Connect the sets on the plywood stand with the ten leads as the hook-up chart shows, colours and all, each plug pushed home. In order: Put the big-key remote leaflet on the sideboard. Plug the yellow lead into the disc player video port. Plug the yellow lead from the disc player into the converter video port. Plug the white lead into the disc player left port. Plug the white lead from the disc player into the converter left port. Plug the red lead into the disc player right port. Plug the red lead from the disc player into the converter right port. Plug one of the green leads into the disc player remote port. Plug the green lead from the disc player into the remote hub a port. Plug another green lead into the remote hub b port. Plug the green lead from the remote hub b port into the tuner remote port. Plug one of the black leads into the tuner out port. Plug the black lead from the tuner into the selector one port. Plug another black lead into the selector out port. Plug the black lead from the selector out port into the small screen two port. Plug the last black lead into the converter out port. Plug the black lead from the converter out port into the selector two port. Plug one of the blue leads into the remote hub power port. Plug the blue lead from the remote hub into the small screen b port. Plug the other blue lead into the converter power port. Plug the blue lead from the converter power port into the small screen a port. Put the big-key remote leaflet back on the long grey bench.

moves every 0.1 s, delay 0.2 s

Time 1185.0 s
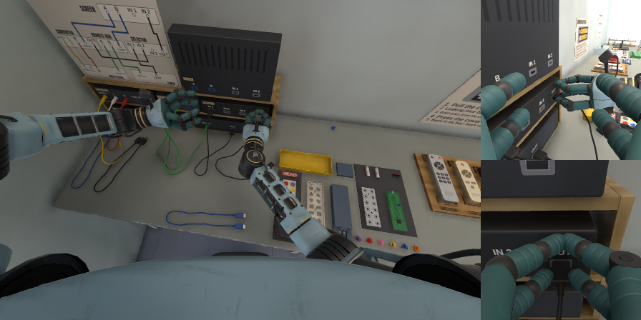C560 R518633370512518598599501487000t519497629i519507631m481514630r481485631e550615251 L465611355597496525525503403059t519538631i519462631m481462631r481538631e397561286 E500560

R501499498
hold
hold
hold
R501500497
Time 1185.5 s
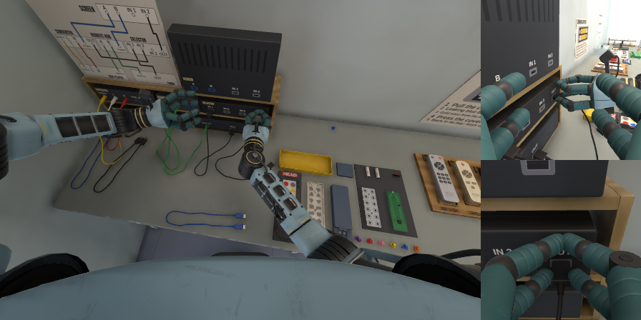C560 R517633369512517598599501487000t519497629i519507631m481514630r481485631e550615251 L465611354597496525525503403059t519538631i519462631m481462631r481538631e397561286 E500560

hold
hold
hold
hold
hold
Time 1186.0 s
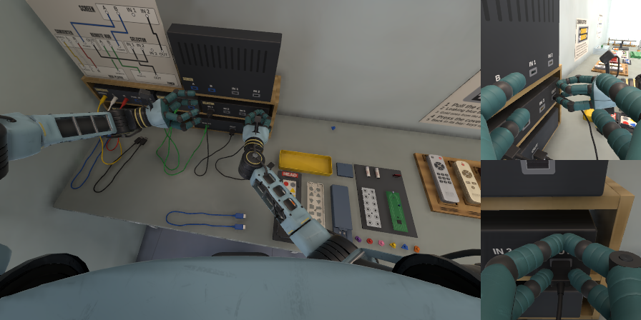C560 R517633369512517598599501487000t519497629i519507631m481514630r481485631e550615250 L465611354597496525525503403059t519538631i519462631m481462631r481538631e397561285 E500560

hold
Rt500519487i500469477m500467480r500534479
Rt500505495i500485490m500481491r500520490
Rt500488501i500506499m500500499r500501499
Rt500482502i500515501m500507501r500493500
Rm500508501r500493500
Rm500507501r500494500
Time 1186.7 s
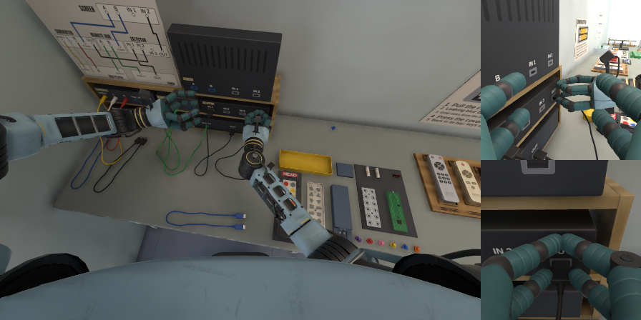C560 R517633369512517598599501487000t519494629i519506629m481515630r481484631e550615250 L465611354597496525525503403059t519538631i519462631m481462631r481538631e397561285 E500560

Rm500503500r500498500
R501500499
Rm500499500
hold
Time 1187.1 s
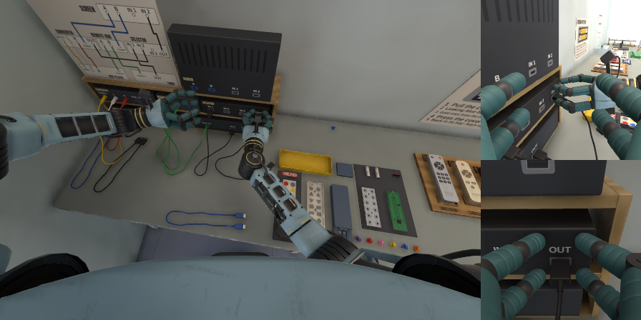C560 R517633369512517598599501487026t519479631i519521631m481522631r481478631e550615250 L465611355597496525525503403059t519538631i519462631m481462631r481538631e397561286 E500560

hold
R499497490t500499500i500502500m500501500r500499500 L503499496500500501500t500498500i500504500m500504500r500496500
R498494481500499500500t500496500i500504500m500503500r500497500 L505501493500499502500t500494499i500510499m500510499r500490499
R499486470500495500500t500497500 L509504488499497503500t500497500i500505500m500505500r500495500
R504478463501490500500t500496500i500505500m500505500r500496500 L513508483499495504500t500491498i500512498m500512498r500488498
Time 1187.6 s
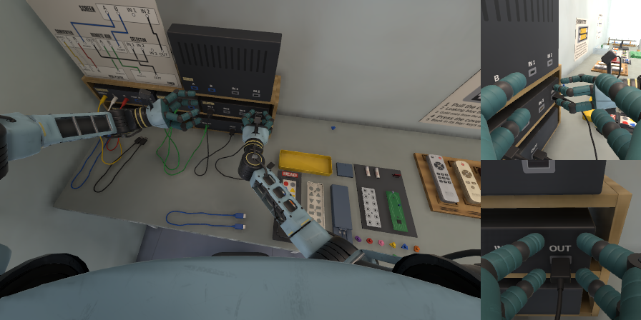C560 R517632366512517598599501488029t519477631i519523631m481523631r481477631e550615248 L465611354597497525525503403054t519535631i519465631m481466631r481534631e396561285 E500560

R511467461501485500500t500497500 L518513480499494505500t500500501i500498500m500498500r500502500
R519460463501482500500t500496500i500504500m500504500r500497500e554501469 L522518478499494505500t500500501i500498500m500498500r500502500
R522461471502480500500 L526520478498493505500t500502501i500496501r500504501
R524467480503479500500t500498500i500502500m500502500r500497500 L528521478498493506500t500499500i500500501m500499501r500501501
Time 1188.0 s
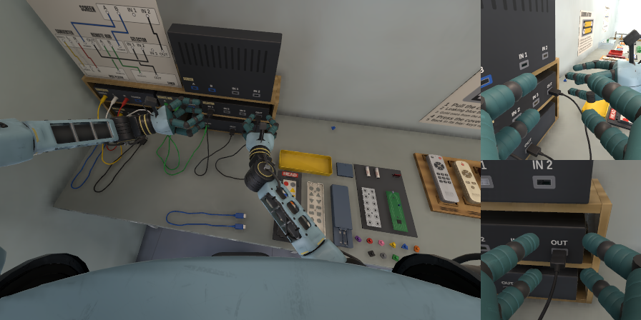C560 R519626357501518598600501498037t519473631i519527631m481527631r481473631e557617240 L469614350595501530530503405044t519531631i519471630m481471630r481529630e394560283 E500560

R525474487504479501500r500498500 L530521478497493506500
R527478491505479501500t500498500i500502500m500502500r500498500 L532521478497493506500i500501500
R528481492505479502500 L533522477497492505500t500496499i500506499m500506499r500494499
R528483492505479502500t500498500i500502500m500502500r500498500 L533522477497492505500t500497500i500503500m500503500r500497500
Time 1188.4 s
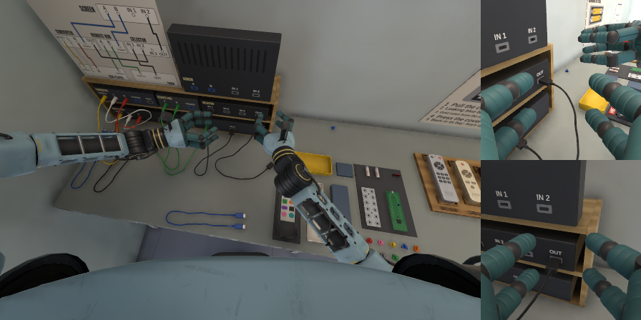C560 R526615351477515596597502523042t519471631i519529631m481529631r481471631e582613235 L479622343592508539538502408046t519531631i519469631m481469631r481531631e392564280 E500560

R528486492505479502500m500502500 L533523478497492505500t500495499i500508499m500508499r500492499
R528488492505480502500t500498500i500502500m500502500r500498500 L534523480497492506500t500498500i500501500m500502500r500498500
R527490494505480502500m500502500r500498500 L534524482497492506500t500496499i500506499m500506499r500494499
R526491495504480502500i500502500m500502500r500498500 L534525483497492505500t500499500i500500501m500500501r500500501e514538488
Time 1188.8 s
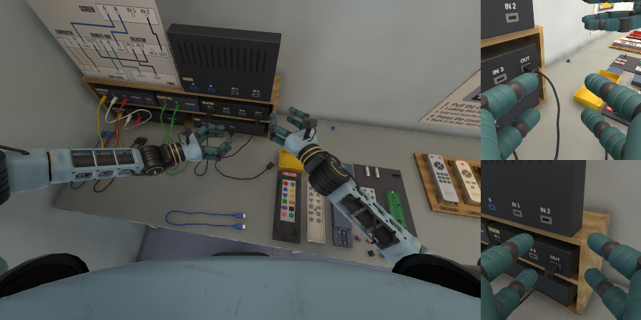C560 R533611349458510590591502542046t519469631i519531631m481531631r481469631e597606235 L488628337588514546546502411037t519527631i519474631m481474631r481526631e392570278 E500560

R524492496504480502500t500499500 L534526485497492505500t500498500i500505500m500504500r500496500
R523492496504480502500 L535527487498492505500t500501501i500499501m500499501r500501501
R522493499505480503500 L535529489498492505500t500500501i500499500
R520494502505480504500 L534531492497491504500i500499500m500501500r500499500
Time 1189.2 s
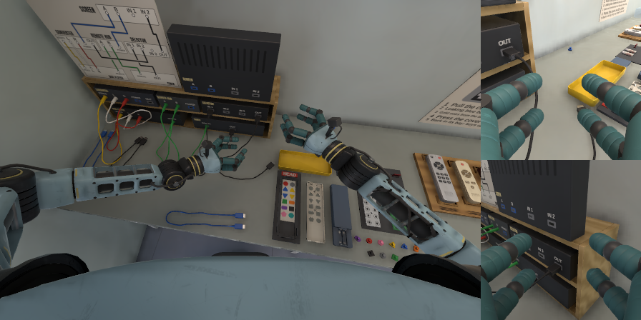C560 R540608347439505579579501561049t519467631i519532631m481532631r481468631e609595235 L500637333583520552553502415032t519525630i519477631m481477631r481523631e396582275 E500560

R520494506504480504500 L535533495497491504500t500498500m500500499r500501500
R519494508504480505500 L536535500497491504500t500499500i500501500m500502500r500499500
R518495511504480505500 L538536504497491504500t500498500m500500501
R516496512504481505500 L538535507498491504500i500502500m500501500r500498500
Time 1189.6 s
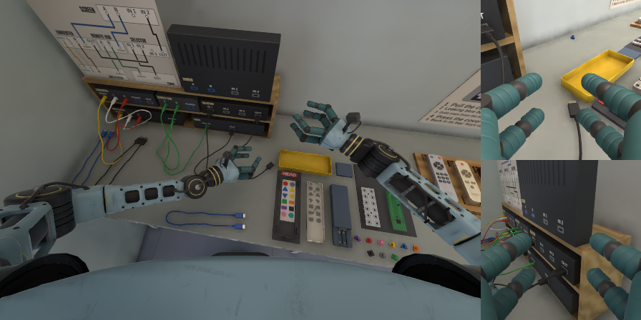C560 R546606348423498563563501577049t519467631i519533631m481533631r481467631e614590240 L511647331577525559560502420032t519525631i519476631m481477631r481524631e405595272 E500560

R513497512503483503500 L533530507498492503500i500501500m500500499r500499500
R510498509502487502500 L526523506498493503500m500500499
R505498506501491501500 L515514504i500499500r500501500
hold
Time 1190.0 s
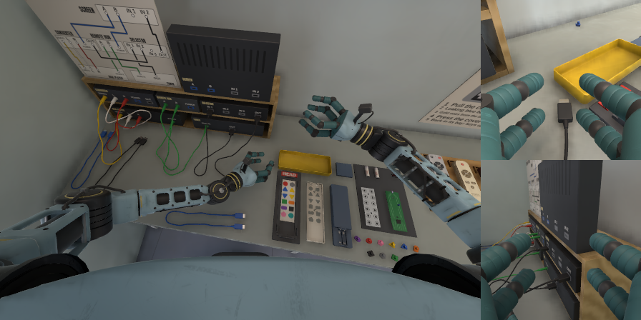C560 R550605352412492546546501589049t519467631i519533631m481533631r481467631e612589249 L522657333571529564567502425029t519523631i519478631m481477631r481523631e420602273 E500560

Lm500500501
hold
hold
hold
